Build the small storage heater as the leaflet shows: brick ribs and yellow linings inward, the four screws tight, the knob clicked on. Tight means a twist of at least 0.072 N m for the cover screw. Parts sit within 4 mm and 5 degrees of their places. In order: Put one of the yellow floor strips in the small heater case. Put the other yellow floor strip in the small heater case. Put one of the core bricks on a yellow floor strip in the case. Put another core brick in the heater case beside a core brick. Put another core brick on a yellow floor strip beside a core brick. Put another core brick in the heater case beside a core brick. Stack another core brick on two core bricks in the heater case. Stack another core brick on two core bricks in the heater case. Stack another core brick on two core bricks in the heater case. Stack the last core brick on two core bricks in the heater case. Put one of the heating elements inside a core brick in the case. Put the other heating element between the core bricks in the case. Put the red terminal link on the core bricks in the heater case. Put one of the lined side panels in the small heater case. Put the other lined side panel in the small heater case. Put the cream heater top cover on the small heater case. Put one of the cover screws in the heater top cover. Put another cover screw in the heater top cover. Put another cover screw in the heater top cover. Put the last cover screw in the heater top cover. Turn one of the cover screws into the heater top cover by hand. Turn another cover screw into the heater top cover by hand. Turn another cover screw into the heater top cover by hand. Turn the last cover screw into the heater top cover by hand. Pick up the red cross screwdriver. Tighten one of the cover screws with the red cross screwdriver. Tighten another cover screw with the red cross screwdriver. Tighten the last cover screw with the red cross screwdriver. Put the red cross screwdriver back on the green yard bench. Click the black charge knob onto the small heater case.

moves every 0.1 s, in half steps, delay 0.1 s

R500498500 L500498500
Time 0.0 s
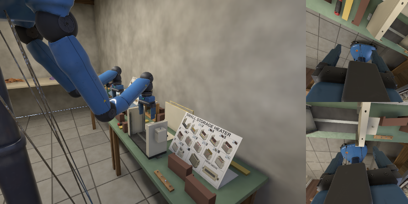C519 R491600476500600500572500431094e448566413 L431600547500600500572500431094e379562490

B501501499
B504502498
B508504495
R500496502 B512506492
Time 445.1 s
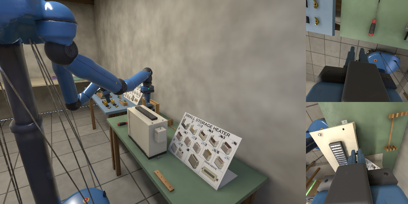C519 R486602547500600501585500553008e450553475 L398617592512596527552517416017e361592510

R435494543
R454494527
R478496512
R494494503
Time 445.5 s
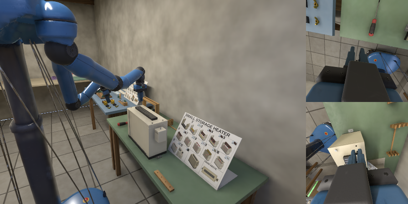C519 R473602555500600501585500553008e443549481 L398617593512596527552517416017e361592510

hold
hold
hold
R500496500
hold
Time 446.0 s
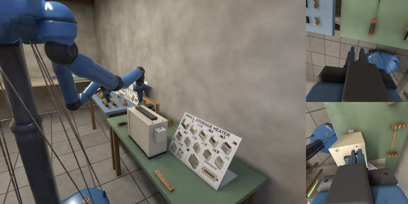C519 R473601555500600501585500553008e443549481 L398617592512596527552517416017e361592510

hold
hold
R500506500
R498516500498500500500
R496524501
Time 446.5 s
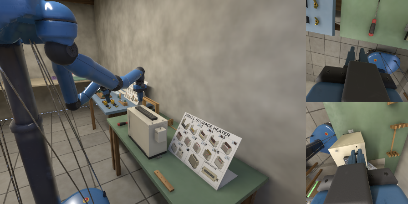C519 R473602556500600501585500553008e443549481 L398617592512596527552517416017e361592510

R498524500500500498500
R500518498
R500506500
R500498500
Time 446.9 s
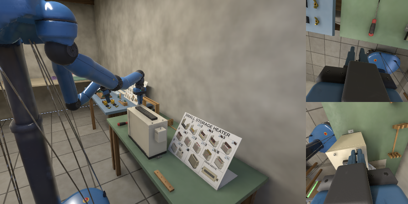C519 R473608556500600500585500553008e443549482 L398617593512596527552517416017e361592510

hold
hold
R500496500
R500498500
R500500500
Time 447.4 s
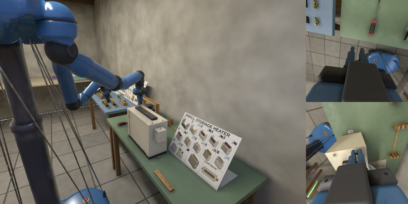C519 R473609556500600500585500553008e443549482 L398617592512596527552517416017e361592510

R500502498
hold
R500498500
hold
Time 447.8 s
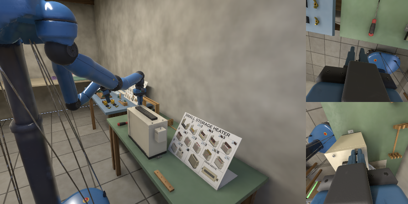C519 R473610556500600500585500553008e443549482 L398617592512596527552517416017e361592510

hold
hold
R500502498
R500508498
hold
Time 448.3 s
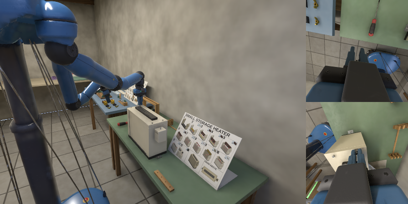C519 R473611556500600500585500553008e443549482 L398617593512596527552517416017e361592510

R498498500
hold
hold
R498494500500500500514
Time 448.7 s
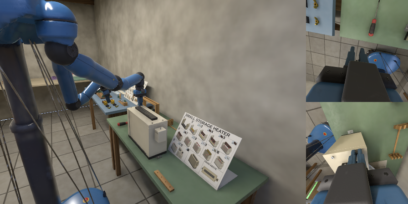C519 R473612556500600500585500553008e443549482 L398617593512596527552517416017e361592510

R498494500500500500509
hold
hold
R500492500
R502482500
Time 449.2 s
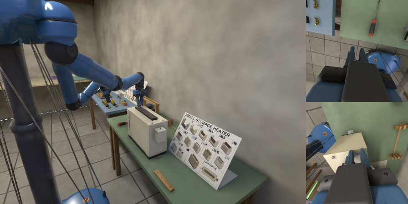C519 R473612556500600500585500553017e443549482 L398617592512596527552517416017e361592510

R502470500
R500464498
R500466498
R500478500
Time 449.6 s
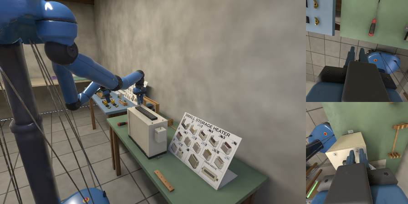C519 R473607556500600500585500553017e443549482 L398617593512596527552517416017e361592510

hold
hold
L500494500
R500486500e500490500 L500486500e500490500
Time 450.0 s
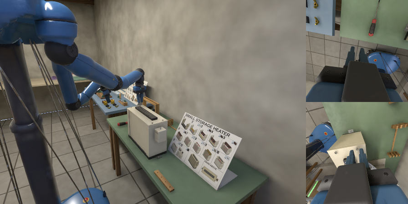C519 R473605556500600500585500553017e443549482 L398617592512596527552517416017e361592510

R500472498e500474500 L500472500e500476500
R498456498e500462500 L500458498e500462500
R498446498e500456500 L500446498e500458502
R500442500e500456502 L500442498e501458504
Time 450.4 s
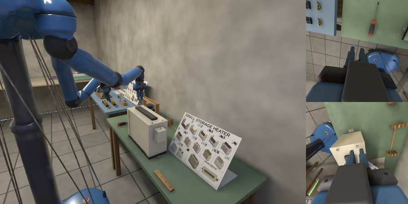C519 R473598556500600500585500553017e443544482 L398611592512596527552517416017e361587510

R500450500e500458502 L500450500e500460502
R500454500e500460500 L500454500e500460500
R500456500e500460500 L500454500e500460500
R500458498e500460500 L500458500e500460500
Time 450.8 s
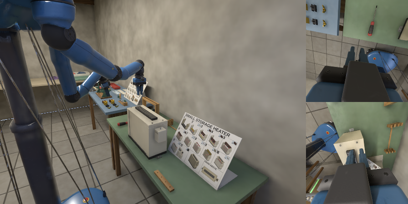C519 R473588556500600500585500553017e443534482 L398600592512596527552517416017e361578510

R500464498e500460500 L500464500e499460496
R500476500e500468500 L500476500e497468494
hold
hold
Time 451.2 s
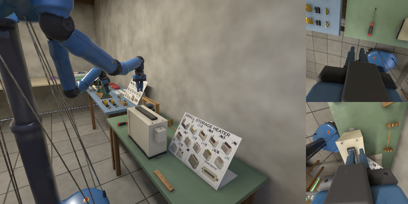C519 R473582556500600500585500553017e443526482 L398594592512596527552517416017e361570510

R500496500 L500496500
hold
hold
R510500488500492500500 L507496497497490496500
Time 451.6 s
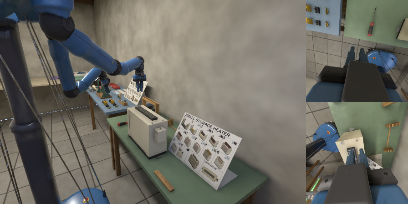C519 R473582556500600500585500553017e443526482 L398595593512596527552517416017e361570510

R523508473500482500500 L519498492495478493500
R542520453500470500500 L536502487490462490500
R557528434500460500504 L550504482487450486500
R560532421500456500500 L553504480485444487500
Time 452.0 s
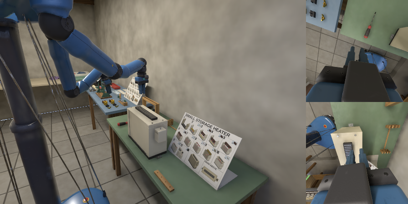C519 R480586548501600500574500567017e445531478 L403596591513596524570509429017e362570511

R557532416500454500500 L553504478485440487500
R552530412500452500500 L552504476485440487500
R546528410498452500500 L550506474485440487504
R539524407498450500500 L550504472486440489500
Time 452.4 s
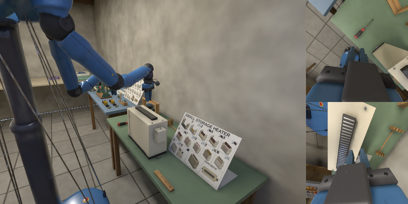C519 R492594529500600500546500589021e448543464 L416598585512597519594495467017e365569513

R534522404500450498500 L549504470484440491500
R530522401500450498500 L549504468484440493497
R523520398500450500500 L549502468486440492500
R514518395500450500500 L546502465487438494500
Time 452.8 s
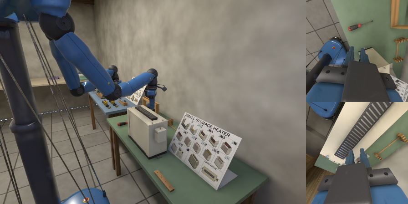C519 R499600507501600500509500600021e447553450 L426600579511599513598487513021e369568515

R509514397498450500500 L546502463487438494500
R503510398498450500500 L546502463487438496503
R498508405500452500500 L543504461487438498500
R494504428500464500500 L541502458489438498500
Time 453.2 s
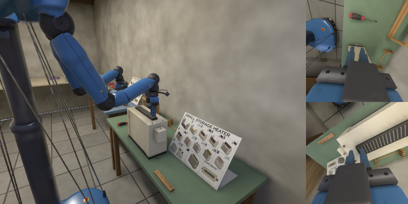C519 R501604484500600501471499596021e442562435 L437602570509599508581488558018e373567516

R493500454498476500500 L541502458489438498500
R496498478498488498500 L540502456490438500500
L540502454492438502497
L538500454493438503500
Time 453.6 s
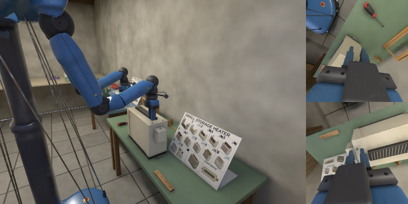C519 R499605476501600500457500590021e438565428 L446603560506600504545494589023e378567516

L536500452493438503500
L533500451494438503500
L529500452494442503500
R500494498 L521498461496456503500
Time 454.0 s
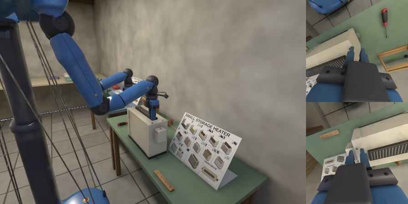C519 R500605476501600500457500590021e438565428 L454604550501600501499499600020e383565515

L514496475498470502500
L508496488
L502496498500496500500
hold
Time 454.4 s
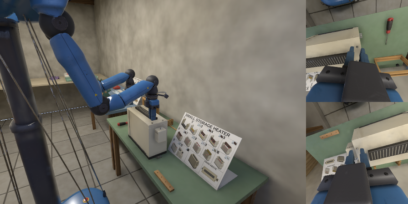C519 R500605476501600500457500590021e438565428 L457605545500600500480500598020e385565514

hold
hold
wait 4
R498514500500500502500 L500512500
R498530500 L500528500498500498500
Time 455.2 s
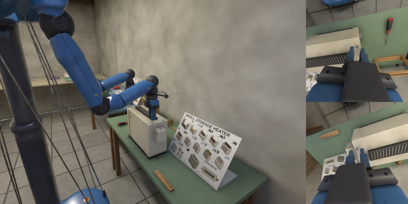C519 R500605476501600500457500590021e438565428 L456605545500600500480500598020e385565514

R498530498 L500530500
R500520500 L498520500500500500500
R500508500 L498508500
hold
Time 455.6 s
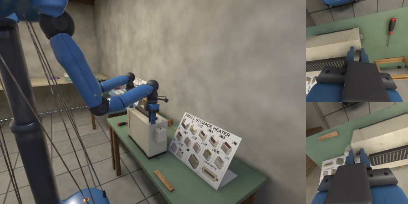C519 R499611476500600500457500590021e437565427 L456611545500600499480501598020e384565513

hold
hold
R500496500500500500479 L500496498500500500480
hold
L500496500
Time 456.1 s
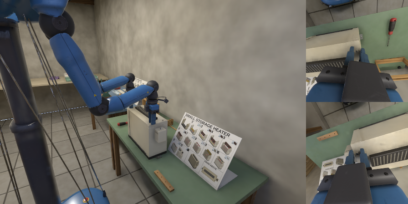C519 R499612476500600500457500590021e437565427 L456612545500600500480500598020e384565513

hold
hold
hold
R500494500500524500500 L500494500500526500500
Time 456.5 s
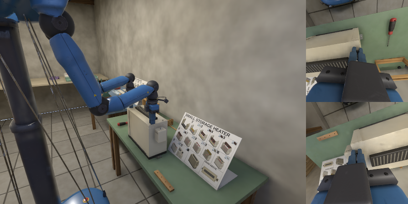C519 R499612476500600500457500590008e437565427 L456612545500600500480500598008e384565513

R500494500500568500500 L500494500500570500500
R500494500500600500500 L500494500500598500500
R500494500500608500500 L500494500500606500500
R500494500500608500500 L500494500500608500500
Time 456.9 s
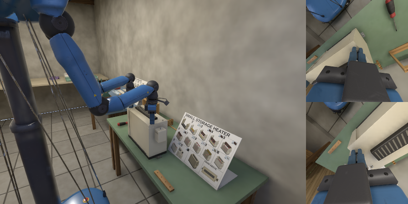C519 R499612476500600500511500599008e437565427 L456612545500600500535500594008e384565513

R500494500500608500500 L500494500500610500500
R500494498500610500500 L500494500500610500500
R500494498500610500500 L500494500498608500500
R500494498500608500500 L500494500498608500500
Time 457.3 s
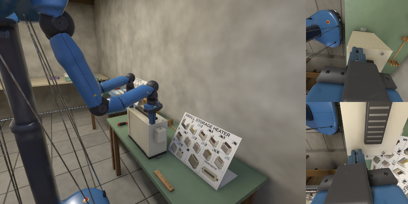C519 R499612476500600500581500558008e437565427 L456612545499600500593500537008e384565513

R500494498500608500500 L500494500500610500500
R498494498500610500500 L500494500500610500500
R498494498500610500500 L500494500500608500500
R498494498500608502500 L500494500500608498500
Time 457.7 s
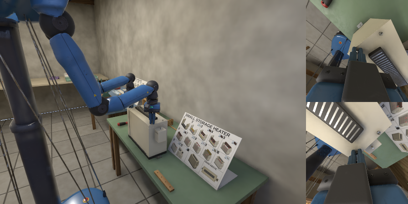C519 R499612476501600500598499479008e437565427 L456612545499600500590501456008e384565513

R498494498500608502500 L500494500500608498500
R498494498500608500500 L500494500500608500500
R498494498500608500500 L500494500500610500500
R498494498500610500500 L500494500500610500500
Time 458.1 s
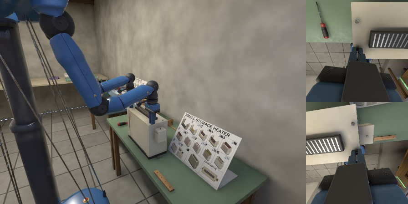C519 R500612476501600500550500413008e437565427 L456612545499600500527500404008e384565513

R498494498500610500500 L500494500500608498500
R498494498500608502500 L500494500500608498500
R498494498500608502500 L500494500500610500500
R498494498500610500500 L500494500500610500500
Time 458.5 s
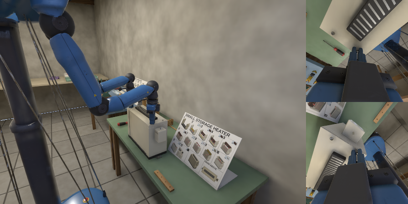C519 R500612476500600500469500405008e437565427 L456612545500600500447500415008e384565513

R498494498500610500500 L500494500500608500500
R498494500500608500500 L500494500500608498500
R498494500500608500500 L500494500500610498500
R498494500500608500500 L500494500500610500500
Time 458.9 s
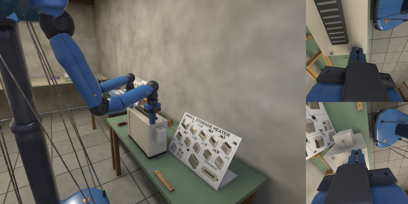C519 R499612476500600499409500459008e437565428 L456612545500600500401500483008e384565513

R498492500500610500500 L500494500500608500500
R498492500500610500500 L500494500500608498500
R498492500500608500500 L500494500500610498500
R498492500500584500500 L500494500500584498500
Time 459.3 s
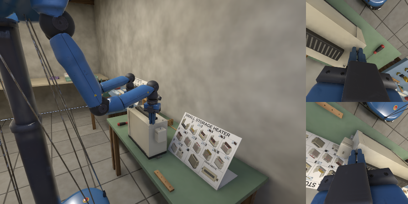C519 R499612476500600499409500541008e437565428 L456612545500600500421500562008e384565513

R498492500500540500500 L500494500500540498500
hold
hold
R498492500500500500514 L500494500500498500515
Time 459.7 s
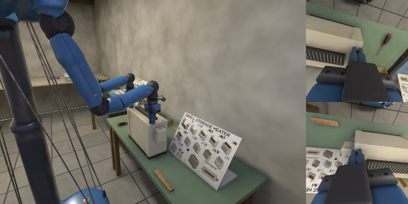C519 R499612476500600499424500564008e437565428 L456612545500600500442500581008e384565513

R498492500500500500512 L500494500500498500512
hold
hold
hold
hold
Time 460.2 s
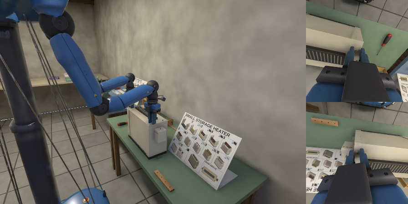C519 R499612476500600500424500564020e437565428 L456612545500600500442500581020e384565513

R500496498500492500500 L500496498500492500500
R502498498500454500500 L500496498500454500500
R502496500500412500500 L500494500500412500500
R500496500500394500500 L500494500500394500500
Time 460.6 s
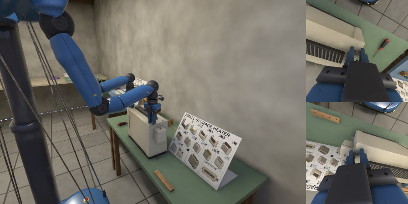C519 R499612476500600499410500544020e437565428 L456612545500600500423500564020e384565513

R498496500500392500500 L500496500500392500500
R498496500500392500500 L498496500500392500500
R500494500500392500500 L498496500500392500500
R500494498500390500500 L500496500500390500500
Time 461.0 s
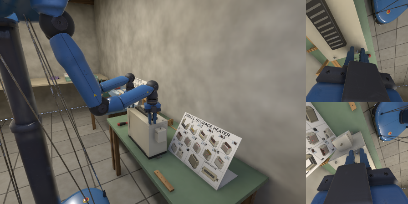C519 R499612476500600500407500463020e437565428 L456612545501600500401501487020e384565513

R500496498500390500500 L500496498500390500500
R500496500500392500500 L500494500500392500500
R500496500500392500500 L500494500500392502500
R500496500500390500500 L500496500500390500500
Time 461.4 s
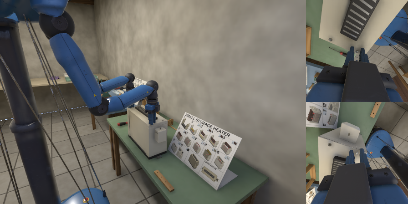C519 R499612476501600500465500406020e437565427 L456612545500600501444501417020e384565513

R500496500498390500500 L500496500500390500500
R500494500498392500500 L498494500500392500500
R498494500500392500500 L498494500500392500500
R500496500500392500500 L500496500500392500500
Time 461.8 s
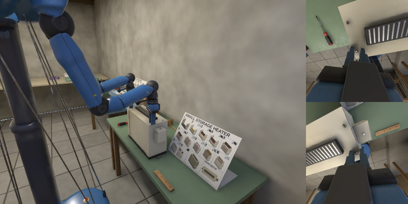C519 R499612476500600500547500412020e437565427 L456612545500600501524501403020e384565513

R500496500500392500500 L500496500500392500500
R500494500500390500500 L500496500500390500500
R500494498500390500500 L500494500500390500500
R500496498500392500500 L500494500500392500500
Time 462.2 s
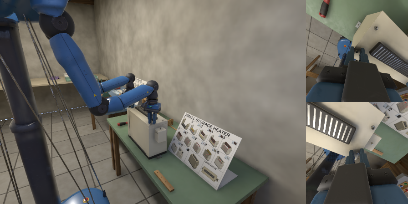C519 R499612476500600500597500476020e437565427 L456612545499600500588501453020e384565513

R498496500500392500500 L500496500500392498500
R498496500500392500500 L500496498500392500500
R500496500500392500500 L500494498500390500500
R500496500500390500500 L500494500500390500500
